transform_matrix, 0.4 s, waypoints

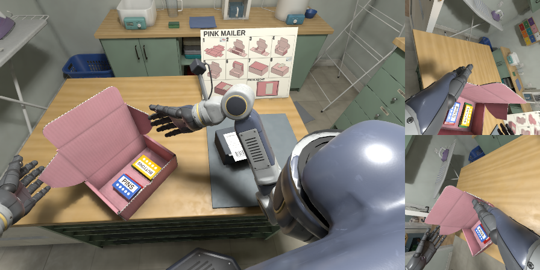R 421 -82 1094, 1 97 -24, 83 -14 -54, 30, tips 55 104 75, 27 144 97, 4 154 102, -18 145 97, -40 123 85. L 457 125 1088, 42 -88 -24, -70 -48 53, 30, tips 56 -104 74, 27 -144 97, 5 -154 102, -18 -145 97, -41 -125 83. Base. Head -32 52. Camera 96 -40 1471, 52 -33 -79, -53 -85 0
right matrix: 0.557 0.830 0.008 0.421 0.195 -0.140 0.971 -0.082 0.807 -0.540 -0.240 1.094; gripper: 0.030; thumb: 0.055 0.104 0.075; index: 0.027 0.144 0.097; middle: 0.004 0.154 0.102; ring: -0.018 0.145 0.097; little: -0.040 0.123 0.085
left matrix: 0.582 -0.699 0.416 0.457 0.056 -0.476 -0.878 0.125 0.811 0.534 -0.238 1.088; gripper: 0.030; thumb: 0.056 -0.104 0.074; index: 0.027 -0.144 0.097; middle: 0.005 -0.154 0.102; ring: -0.018 -0.145 0.097; little: -0.041 -0.125 0.083
base: 0.000 0.000 0.000
head: -0.560 0.906

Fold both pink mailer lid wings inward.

right matrix: 0.557 0.830 0.007 0.438 0.195 -0.140 0.971 -0.099 0.807 -0.540 -0.240 1.094; gripper: 0.029; thumb: 0.055 0.104 0.074; middle: 0.004 0.153 0.102; ring: -0.018 0.144 0.097
left matrix: 0.580 -0.664 0.472 0.458 0.096 -0.520 -0.849 0.123 0.809 0.538 -0.238 1.088; index: 0.027 -0.144 0.096; middle: 0.005 -0.154 0.101; ring: -0.018 -0.144 0.098; little: -0.041 -0.125 0.082
head: -0.559 0.906
